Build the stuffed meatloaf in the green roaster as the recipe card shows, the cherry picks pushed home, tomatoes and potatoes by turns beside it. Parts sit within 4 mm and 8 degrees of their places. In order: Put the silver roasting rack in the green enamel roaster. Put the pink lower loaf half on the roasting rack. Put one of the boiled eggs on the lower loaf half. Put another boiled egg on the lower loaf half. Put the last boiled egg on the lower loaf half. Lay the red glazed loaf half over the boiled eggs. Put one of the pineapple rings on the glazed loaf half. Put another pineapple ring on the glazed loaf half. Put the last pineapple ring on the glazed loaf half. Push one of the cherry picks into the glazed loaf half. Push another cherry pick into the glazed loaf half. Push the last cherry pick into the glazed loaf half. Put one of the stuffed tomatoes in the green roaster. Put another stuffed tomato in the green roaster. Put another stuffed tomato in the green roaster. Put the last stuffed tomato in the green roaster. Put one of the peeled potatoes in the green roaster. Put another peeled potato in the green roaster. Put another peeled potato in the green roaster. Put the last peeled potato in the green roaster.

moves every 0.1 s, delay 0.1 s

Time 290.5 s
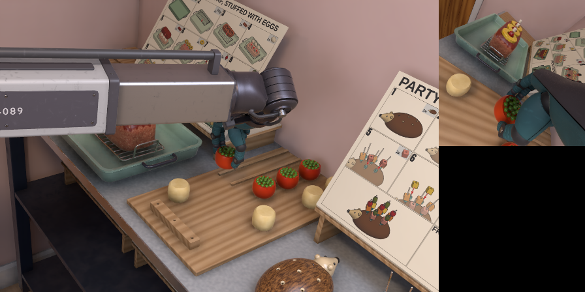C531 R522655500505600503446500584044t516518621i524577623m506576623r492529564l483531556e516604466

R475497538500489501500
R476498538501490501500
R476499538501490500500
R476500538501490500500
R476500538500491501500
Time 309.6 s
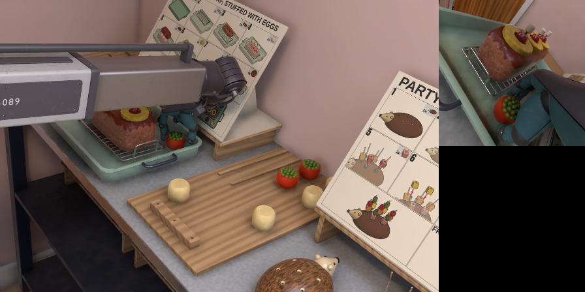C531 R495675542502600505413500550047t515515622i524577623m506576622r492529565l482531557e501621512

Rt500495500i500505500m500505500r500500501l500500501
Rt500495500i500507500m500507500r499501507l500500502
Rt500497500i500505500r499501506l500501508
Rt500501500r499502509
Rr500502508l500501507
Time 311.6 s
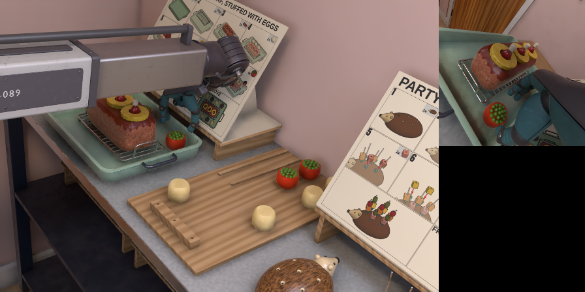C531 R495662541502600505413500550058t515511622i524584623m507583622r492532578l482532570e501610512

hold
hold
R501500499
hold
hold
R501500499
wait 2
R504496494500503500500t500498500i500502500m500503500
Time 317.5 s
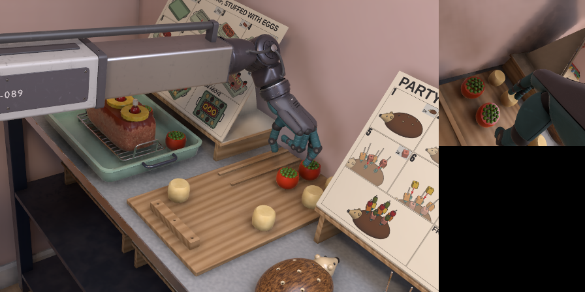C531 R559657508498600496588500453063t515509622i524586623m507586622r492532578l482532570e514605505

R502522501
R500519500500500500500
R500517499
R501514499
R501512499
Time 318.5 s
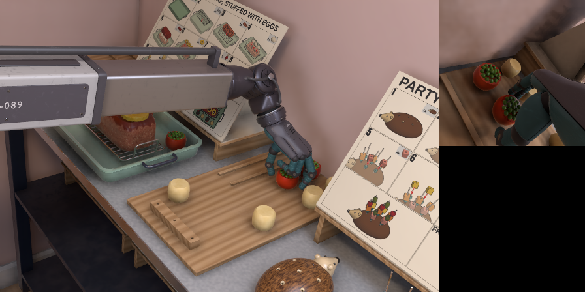C531 R560673509498600496588500453063t515509622i524586623m507586622r492532578l482532570e515619506

Rt500504500i500498500m500497500
Rt500507500i500494500m500493500
Rt500510500i500491500m500490500
Ri500496500m500495500
Rt501500500i500497500m500496500
Rt500496500i500499500m500499500
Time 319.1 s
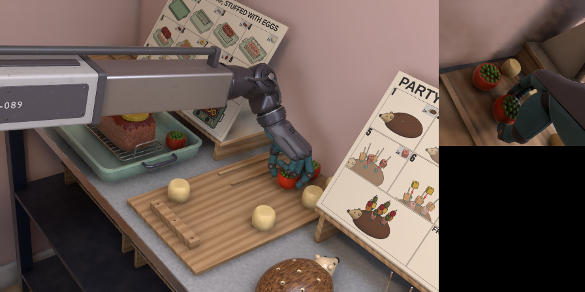C531 R560672509498600496588500453047t515517622i524579623m507578623r492532578l482532570e515619506

Rt501504499i499496500m500496499r500499497l501500498
Rt501513497i499493499m500493498r500499496l501499496
Rt501518497i499490499m499490498r500499496l502499496
Rt501517497i499489499m499489498r500499496l502499496
Rr500499496l502500496
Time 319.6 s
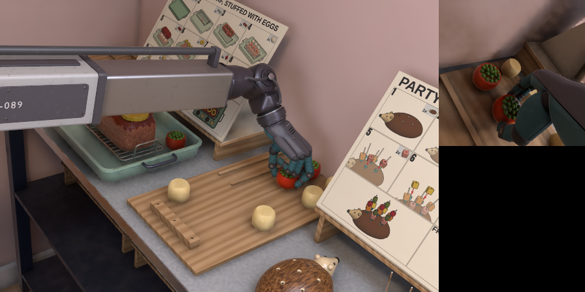C531 R560673509498600496588500453044t516517622i524577623m506575622r492531575l483531566e515619506

Rr500499496l501499496
Rm500492498r500499496l501499496
Rt500514497i500492499m500493499r500499496l500500497
R501498500t500513497i500493499m500494499r500499496l500500498
R501496500t500511498i500494499r500499496l500500498
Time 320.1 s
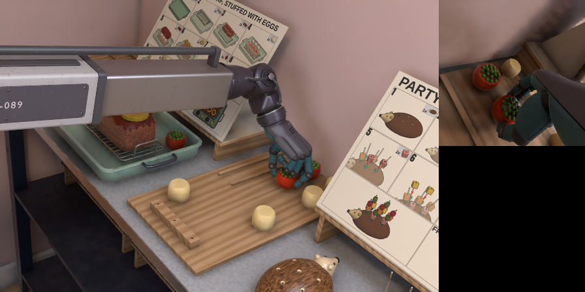C531 R560672509498600496588500453044t515516622i524576623m506574623r492529569l484530560e515619506

R500495500t500510498r500500496l500501498
R500494500i499495500m500495499r500500496
R501493500t500512498i499494500m500494499
R501492500t500513498r500500497
R500491499t500512498m500494498
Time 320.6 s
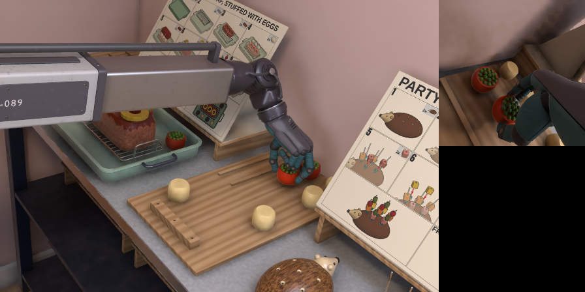C531 R560669509498600496588500453044t515516622i524576623m506574623r492528565l483531557e515616507

R500493499t500510498i500495499m500495498
Rt500508499i500496500m500496499
Rt500507499
Rt501511498i499494499m500494499
Rt501509499i499495499m500495499
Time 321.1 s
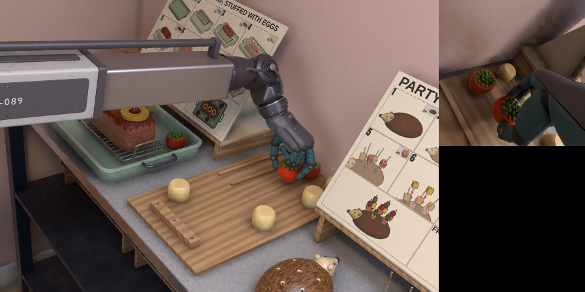C531 R560667509498600496588500453045t515516622i524576623m506575623r492528564l483531557e515614506

R500495499t500506499i499497499m500496499r499501499l501500501
R499489497t500509499i500496500r499501500l501500502
R496481494t501514497i499493499m500493498
R491474491t501516497i499492499m500492498r500500499l500500501
R484473487r500500498
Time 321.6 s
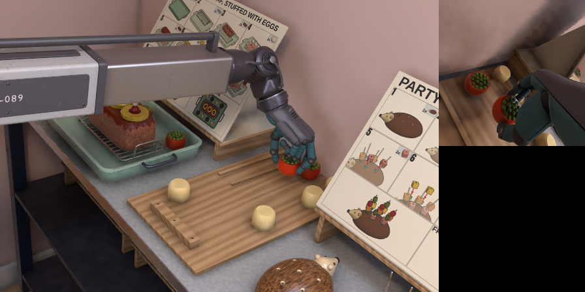C531 R559661508498600496588500453044t515516622i524576623m506574623r492529565l483531557e514610505

R474477482t501515497
R467483479l501500500
R463488477
R461491477
R460492479
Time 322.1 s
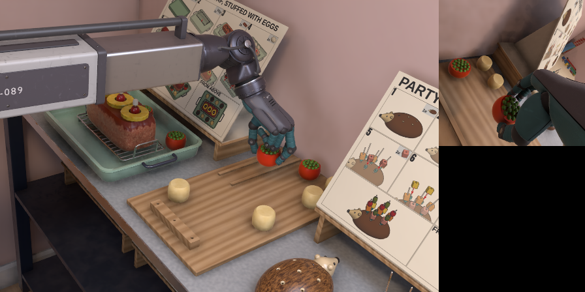C531 R545652498498600496588500453044t515516622i523576623m506574623r492529564l483531557e499601495

R459492483
R459493487
R458494493499501501500
R457495500499502501500
R457497508500502501500
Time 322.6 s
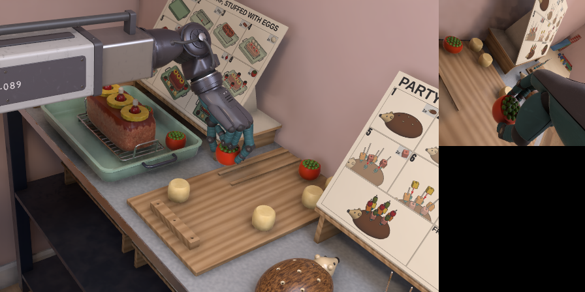C531 R520647489498600495588499452044t515516622i523576623m506574623r492529564l483531557e478597486

R458498513500502501500
R459499517500502501500
R459500520500502501500
R460500522500502501500
R460501524500502501500
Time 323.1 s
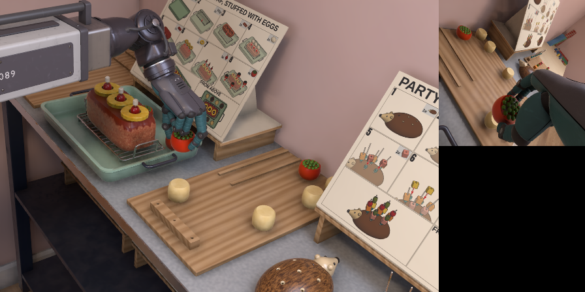C531 R497647496498600496586499449044t515516622i523576623m506574623r492529564l483531557e458596490

R460502524500502501500t500514498
R460502523500502501500
R460501524500502501500
R461500525500502501500
R463500526500502501500t501513498i500494500m500494498
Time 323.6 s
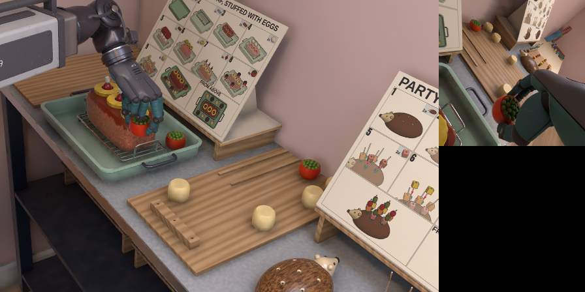C531 R475647508498600495584499446044t514516622i523575623m506574623r492529564l483531557e439597499

R465501526501502501500t501512498
R466502529501502502500
R466502532t501511498i499495499
R468503534t501509499m500495499
R470504535500500501500t501508499i499496500m500496499
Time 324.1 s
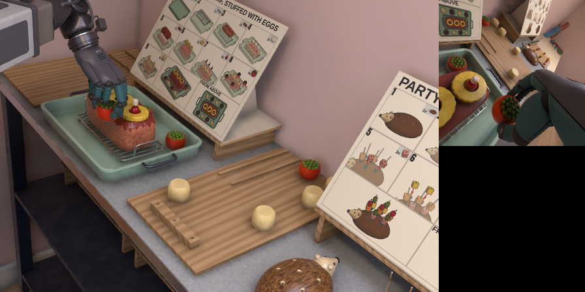C531 R455647522498600496583500444044t515516622i524576623m506574622r492529564l483531557e424597511

R471504536t501511498i499495500m500495499
R472504536t501514497i499493499m500493498
R473504536i500494499m500494498
R473502535t501511498
R473503534t501512498
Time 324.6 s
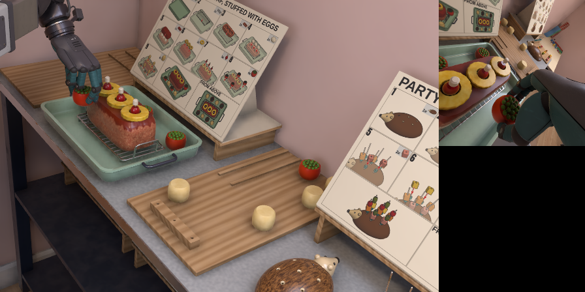C531 R438650540497600495583499444044t515516622i524576623m506574622r492529564l483531557e411599529

R474506532t501514497i499493499m500493498
R478511527t501515497i499492499
R484518521m500492498
R490523514t501516497
R496525507
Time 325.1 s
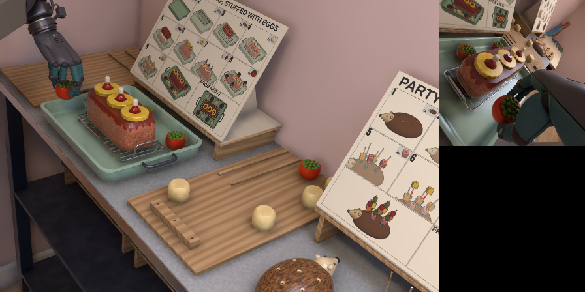C531 R425656554497600495583500444044t515516622i524575623m506574622r492529564l483531557e400603543

R500524502
R502521500
R502518499
R501514499
R501510500
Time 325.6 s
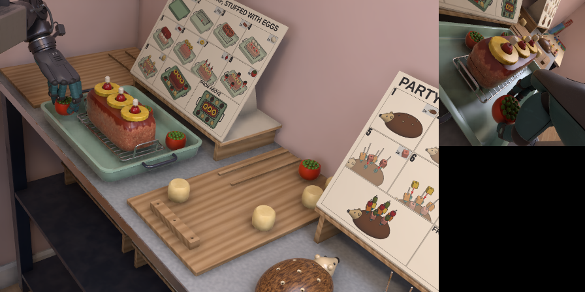C531 R425667555497600496583500444044t515516622i524576623m506574622r492529564l483531557e399613545

R501507500
R501504499
hold
hold
R501500500
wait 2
R501503500
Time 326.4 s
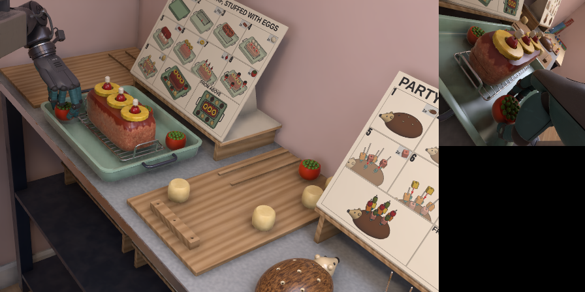C531 R425671555497600496583500444044t515516622i524576623m506574622r492529564l483531557e399616545

R501506500
R501507500
R500506500
R500505500
R501504500
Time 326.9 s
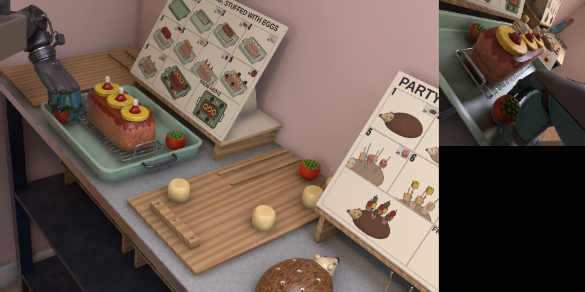C531 R424673555497600496583500444044t515516622i524576623m506574622r492529564l483531557e399619545

hold
R501502499
R501501499
hold
hold
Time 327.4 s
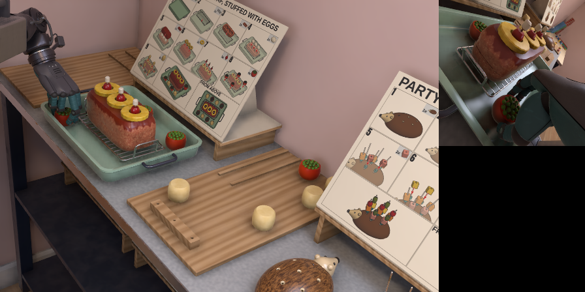C531 R424675555497600496583500444044t515516622i524576623m506574622r492529564l483531557e399620545

Rt501511498i499494500m500494499
Rt500504500i500498500m500498500r500500499
Rt500499500i500501500m500501500r500500499
Rr499500500
Ri500501500m500501500r499500500
Rt500499500i500501500m500501500r500500499
Rt500497500i500503500m500503500r500500499
Rt500494500i500506500m500507500r500500503l500499504
Rt500496500m500507500r500501506l500500505
Rt500499500l499501509
